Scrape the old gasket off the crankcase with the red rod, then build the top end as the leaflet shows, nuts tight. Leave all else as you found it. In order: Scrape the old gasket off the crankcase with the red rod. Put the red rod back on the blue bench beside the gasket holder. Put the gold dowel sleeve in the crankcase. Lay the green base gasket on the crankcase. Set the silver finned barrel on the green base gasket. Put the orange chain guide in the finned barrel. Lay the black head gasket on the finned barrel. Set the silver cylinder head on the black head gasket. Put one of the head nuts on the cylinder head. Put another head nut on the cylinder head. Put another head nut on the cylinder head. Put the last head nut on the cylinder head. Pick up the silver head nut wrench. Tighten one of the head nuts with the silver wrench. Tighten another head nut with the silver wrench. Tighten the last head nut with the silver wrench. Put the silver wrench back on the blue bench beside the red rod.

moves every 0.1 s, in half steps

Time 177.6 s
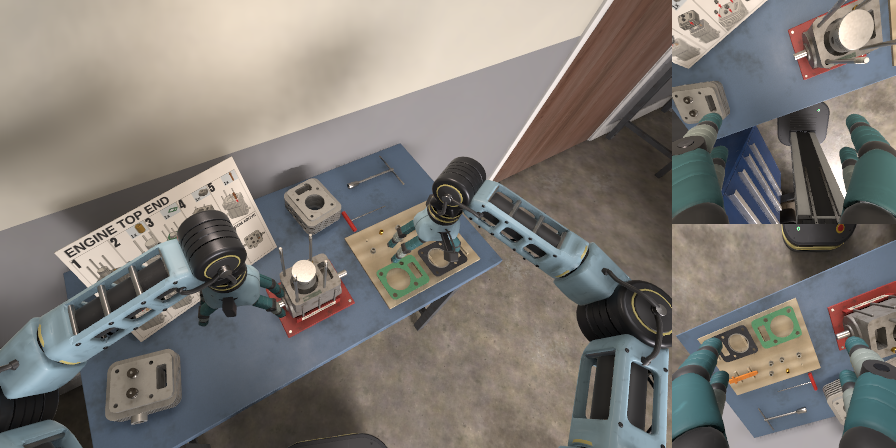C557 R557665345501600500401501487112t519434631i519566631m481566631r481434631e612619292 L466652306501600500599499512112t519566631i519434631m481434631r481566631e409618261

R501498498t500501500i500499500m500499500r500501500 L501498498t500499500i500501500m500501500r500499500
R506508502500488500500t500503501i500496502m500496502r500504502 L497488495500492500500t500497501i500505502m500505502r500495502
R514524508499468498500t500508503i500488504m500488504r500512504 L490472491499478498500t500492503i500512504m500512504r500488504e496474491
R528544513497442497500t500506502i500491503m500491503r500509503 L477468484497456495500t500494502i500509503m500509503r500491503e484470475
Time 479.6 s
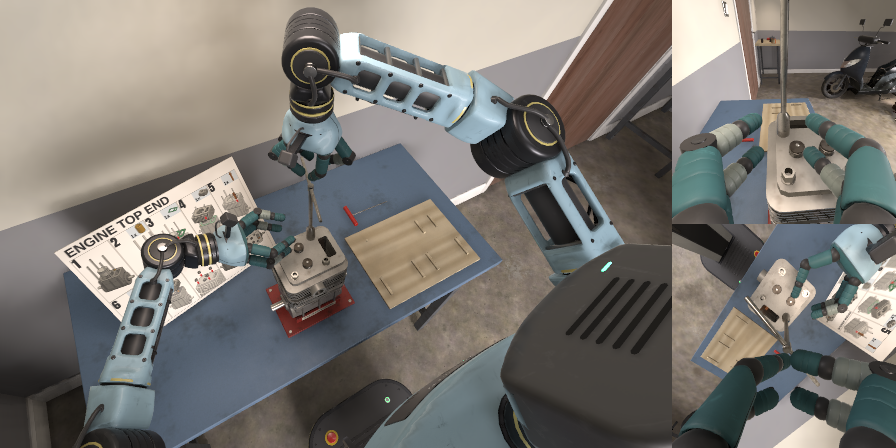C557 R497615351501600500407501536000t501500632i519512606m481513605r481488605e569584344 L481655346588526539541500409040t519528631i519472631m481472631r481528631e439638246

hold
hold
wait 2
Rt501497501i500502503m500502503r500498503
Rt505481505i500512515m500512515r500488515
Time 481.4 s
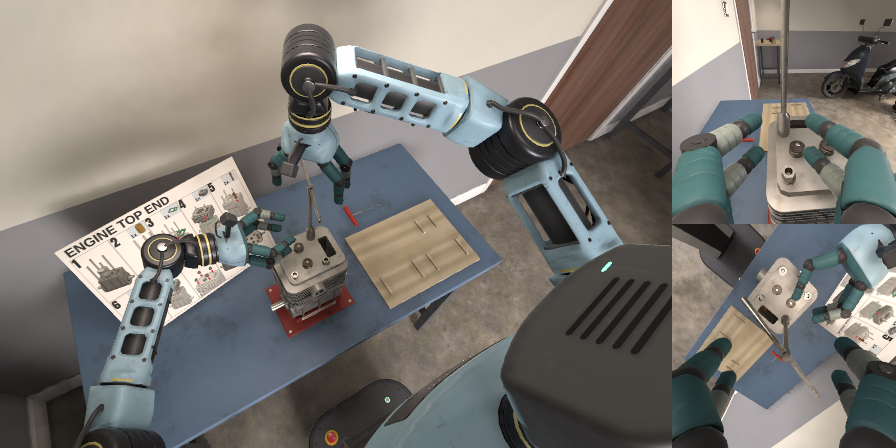C557 R496620351501600500405501530092t519445631i519554631m481555631r481444631e569586346 L481655346588526539541500409040t519528631i519472631m481472631r481528631e439638246

R504550499t500504500i500496500m500496500r500504500
R504538499500496500500t500503500i500497500m500496500r500504500
R504522499t500509501i500485501m500486501r500514501
R504508499t500502500i500497500m500498500r500502500
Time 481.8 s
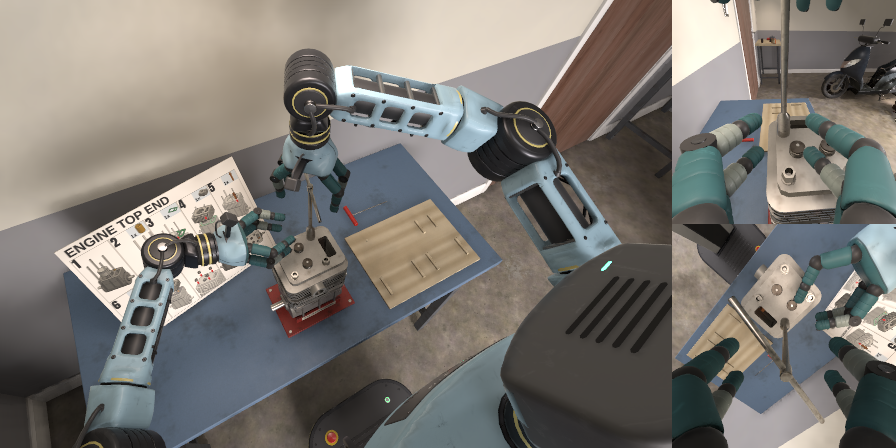C557 R496627351501600500404501527084t519450631i519550631m481550631r481450631e570590348 L481655346588526539541500409040t519528631i519472631m481472631r481528631e439638246

Rt500510500i500485500m500484500r500516500
Rt500497499i500505499m500505499r500495499
hold
Ri500508499
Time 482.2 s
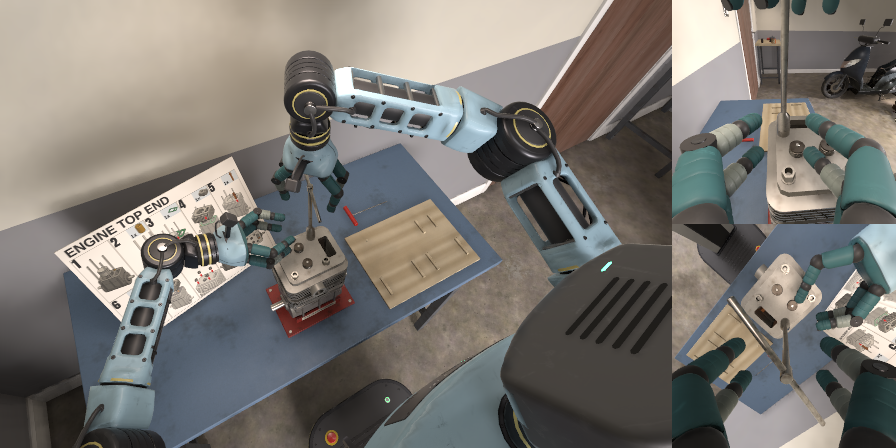C557 R496628351501600500404501527073t519455631i519544632m481543631r481456632e570590348 L481655346588526539541500409040t519528631i519472631m481472631r481528631e439638246

Rt500497500
R502500499500506500500
R502498499500540500500
R502498499500578500500
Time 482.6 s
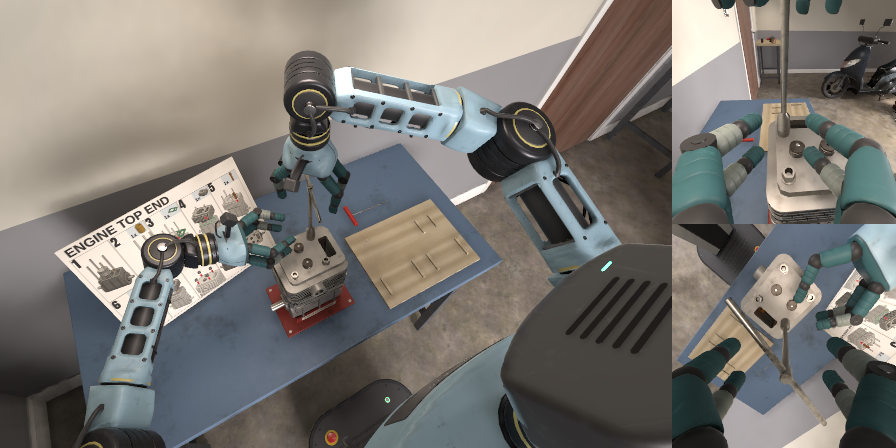C557 R496628351501600500404501529080t519452631i519548631m481548631r481452631e570590348 L481655346588526539541500409040t519528631i519472631m481472631r481528631e439638246

R504498499500606500500
R504498499500620500500e503486495
R506498502500622500500
R504498501499624502500
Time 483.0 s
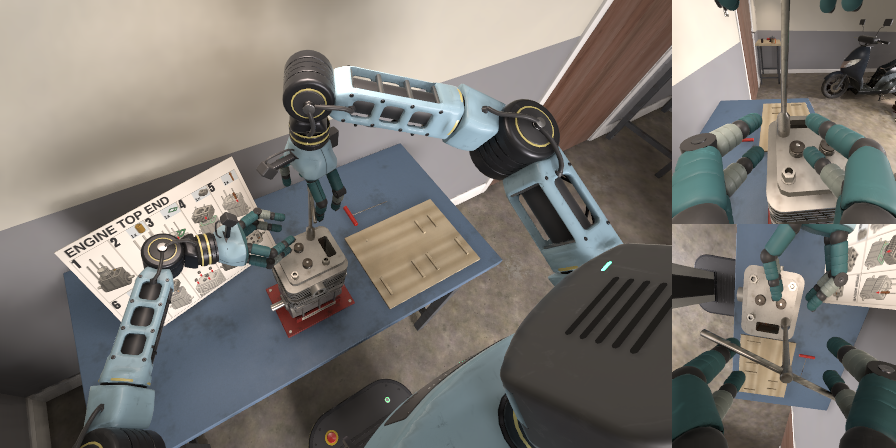C557 R496627351501600499436501577081t519451631i519548631m481548631r481452631e571588347 L481655346588526539541500409040t519528631i519472631m481472631r481528631e439638246

R504498501501624502500
R502498499502624501500
R504498499500626500500t500501500
R504498499500626500500
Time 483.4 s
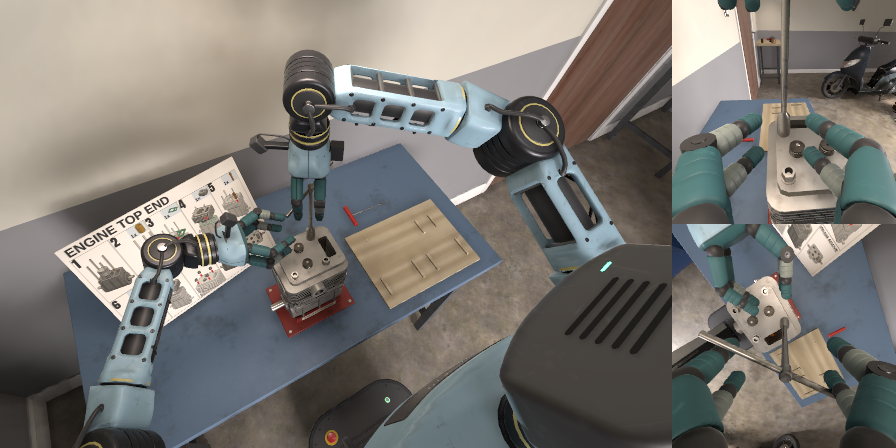C557 R495627351500600499501501600081t518451631i519548631m481549631r481452631e571586347 L481655346588526539541500409040t519528631i519472631m481472631r481528631e439638246

R504498499500626500500
R506498500502626501500
R504498499502626501500t501503500m500498501e500484492
R504496499500622500500
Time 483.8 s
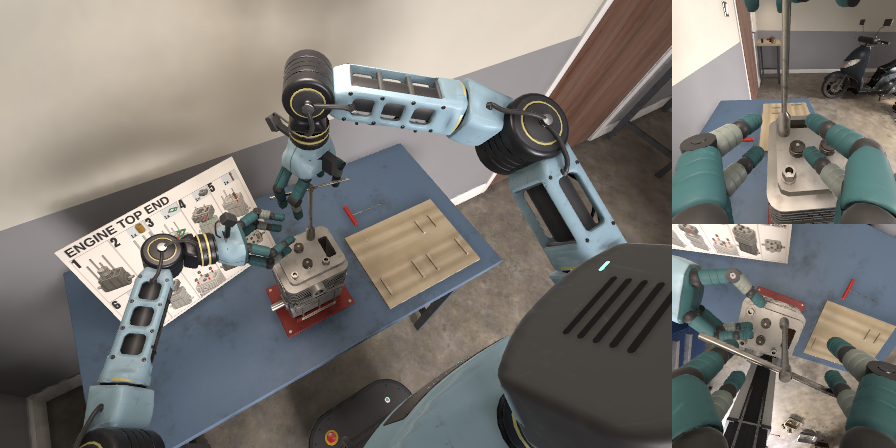C557 R495627351500600500572500570082t518450631i519548631m481550631r481452631e571584346 L481655346588526539541500409040t519528631i519472631m481472631r481528631e439638246

R504496499500590500500m500497501
Rt501504500
Rm500495500
Rt501505501
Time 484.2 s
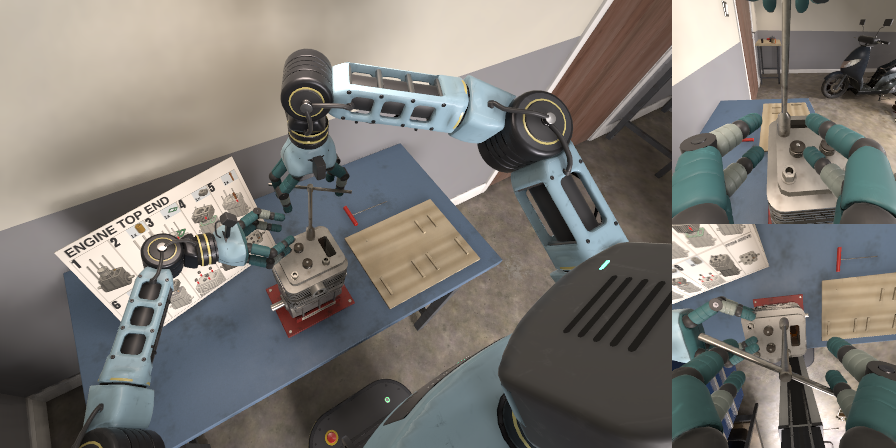C557 R495627351500600500592500540082t518450630i519548631m481551631r481452631e571583345 L481655346588526539541500409040t519528631i519472631m481472631r481528631e439638246

Rt502505501m500494500
hold
R507498498499512502500t502506501m500494501
R507498498499520502500m500494501
R507498498500528500500t502507501m500493501
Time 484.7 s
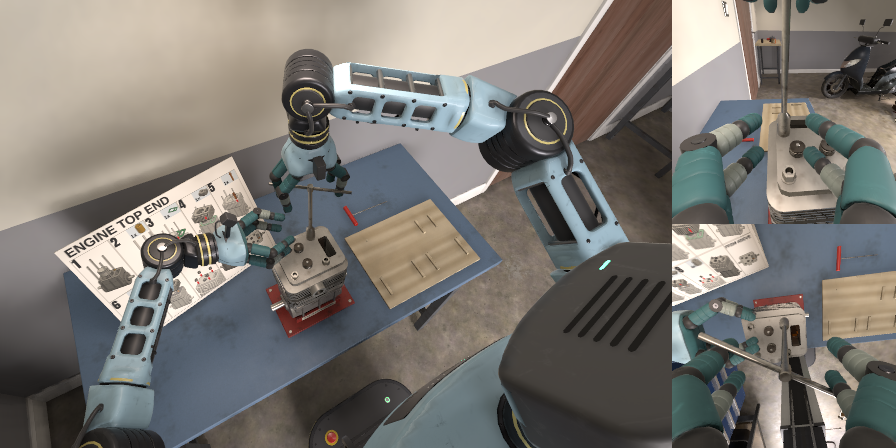C557 R495627351499600500593501538082t518450631i519548631m481550631r481452631e572583345 L481655346588526539541500409040t519528631i519472631m481472631r481528631e439638246

R505498497500532500500
R505498497500532500500
R504498499500532500500t501508500m500492500
R504498499500534500500
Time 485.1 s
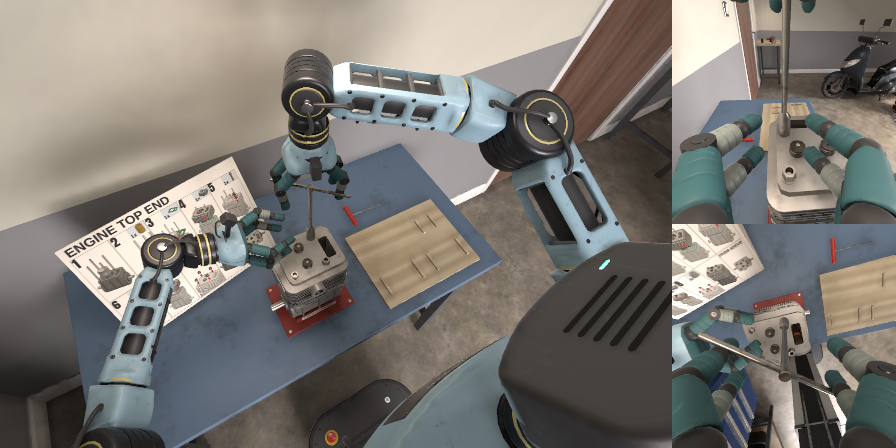C557 R495627351500600500597500526082t519450631i519548631m481550631r481452631e571582345 L481655346588526539541500409040t519528631i519472631m481472631r481528631e439638246

R504498499500534500500
R505498497502534501500
R507498498502534501500t502508501m500491501
R507498498500534500500
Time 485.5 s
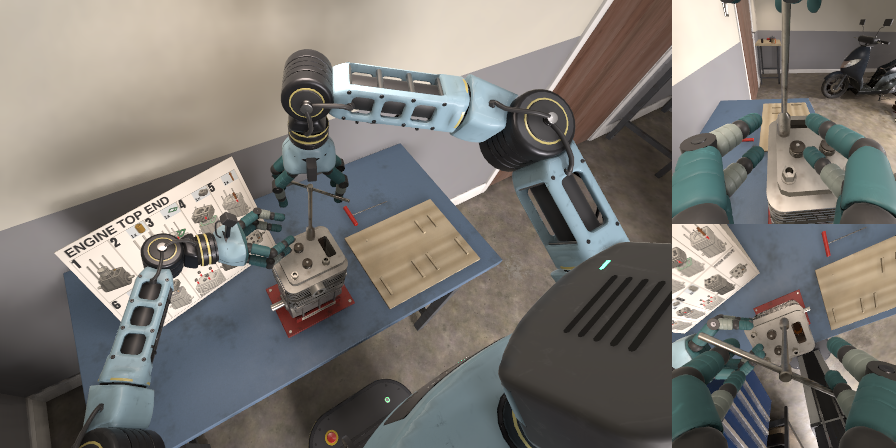C557 R495627352500600500599500514081t518451631i519548631m481550631r481452631e571582345 L481655346588526539541500409040t519528631i519472631m481472631r481528631e439638246

R507496498500534500500m500490501
R507496498500534500500m500490501
R505496497500534500500m500490501
R505498497500536500500t501509501m500489501
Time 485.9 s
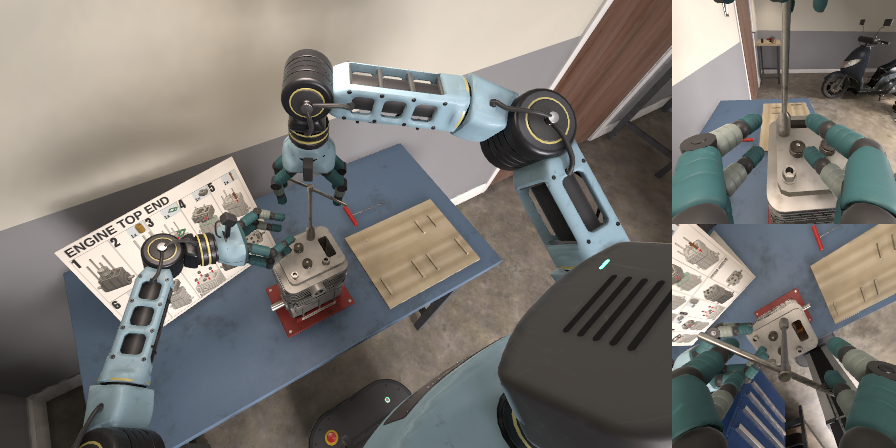C557 R495627352500600500600500499082t519450631i519548631m481550631r481452631e571582345 L481655346588526539541500409040t519528631i519472631m481472631r481528631e439638246

R505498497500536500500
R505500497500536500500t501510501
R507500498500536500500t502510501
R507500498500536500500m500488501
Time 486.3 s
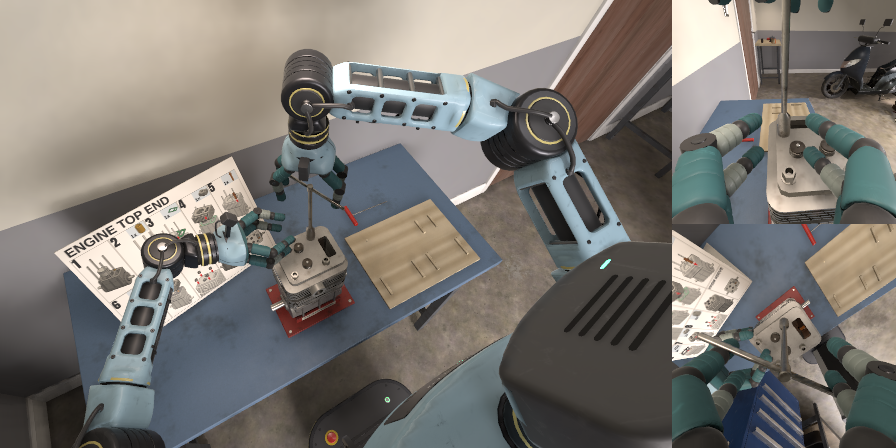C557 R495627352500600500599500485082t518451631i519548631m481550631r481452631e571581344 L481655346588526539541500409040t519528631i519472631m481472631r481528631e439638246

R507500498500536500500
R506500500500538500500t502511501
R504500499500538500500m500487501
R505500497500534500500
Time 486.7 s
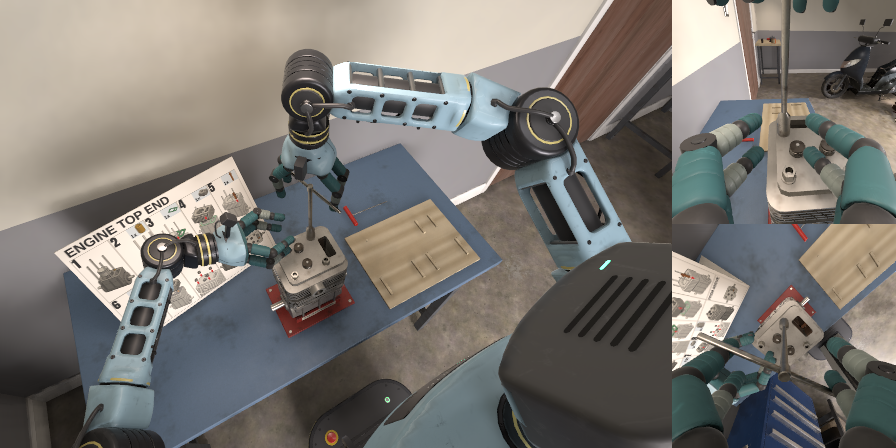C557 R495627352500600500596500472082t518450631i519548631m481550631r481452631e572581344 L481655346588526539541500409040t519528631i519472631m481472631r481528631e439638246

R505500497500530500500t502512501
R505500497500526500500
R505500497500524500500
R505500497500522500500t502513501m500486501
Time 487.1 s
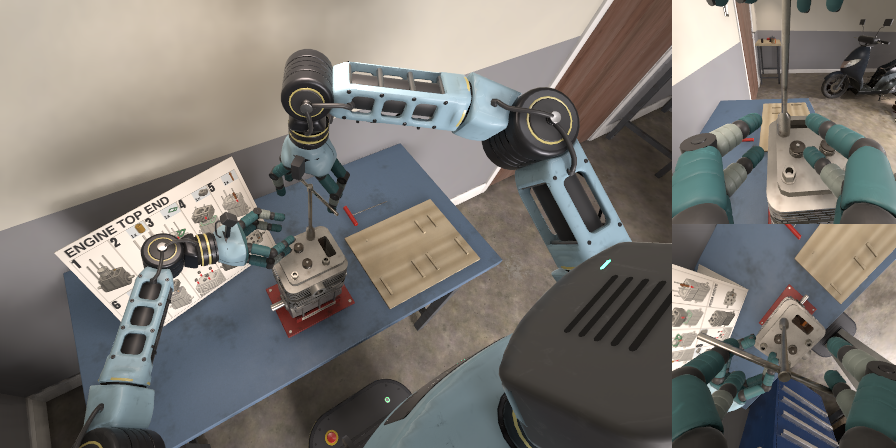C557 R495627352500600500593500465082t518450631i519548631m481550631r481452631e571581344 L481655346588526539541500409040t519528631i519472631m481472631r481528631e439638246

R505500497499522502500
R505500497499522502500
R505498497500522500500
R505498497500524500500t503513501m500485501
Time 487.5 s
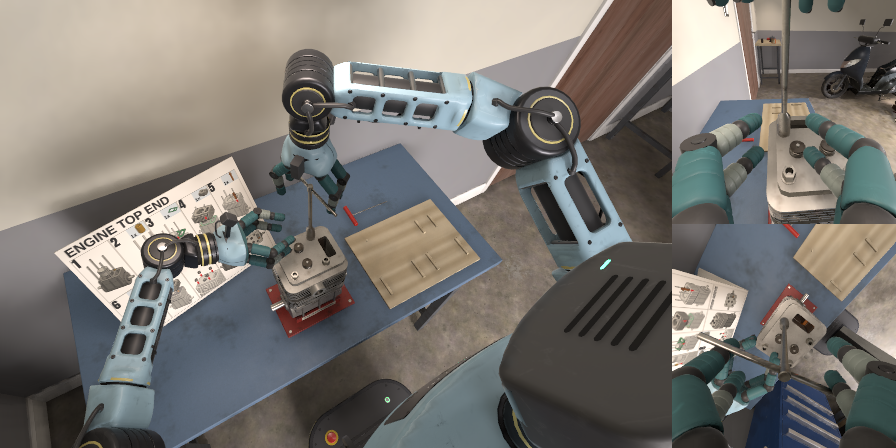C557 R495627352499600500592501461081t518451631i519548631m481550631r481452631e572580344 L481655346588526539541500409040t519528631i519472631m481472631r481528631e439638246

R503498497500524500500
R503498497500524500500t503514501
R505498497500524500500
R505500497500524500500t502513500m500484501
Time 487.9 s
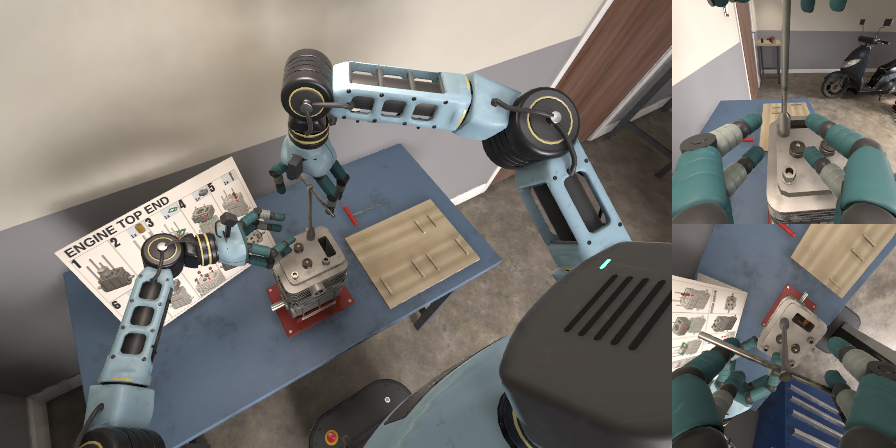C557 R495627352500600500590500456081t519451631i519548631m481550631r481452631e571580344 L481655346588526539541500409040t519528631i519472631m481472631r481528631e439638246

R505500497500522500500t502513500
R505500497500522500500m500483501
R505500497500524500500
R505500497500524500500
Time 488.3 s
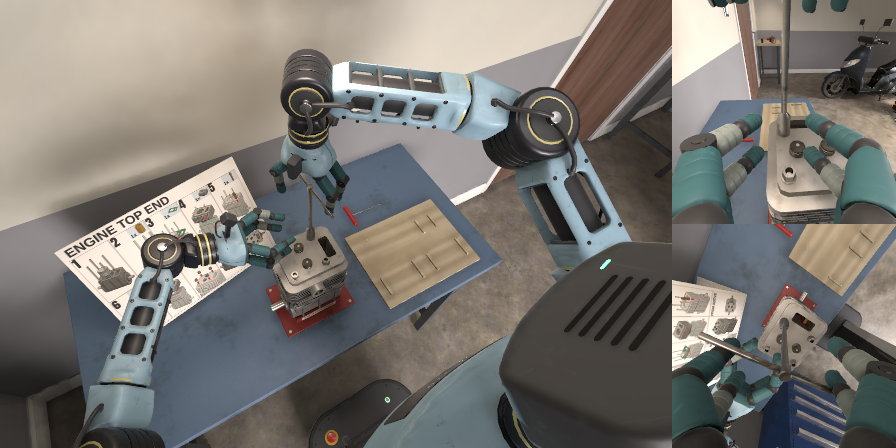C557 R495627352500600500588500453081t519451631i519548631m481550631r481452631e571580344 L481655346588526539541500409040t519528631i519472631m481472631r481528631e439638246

R505500497500526500500
R505498497500500500500m500482500
Rm500481500
Rt502514500
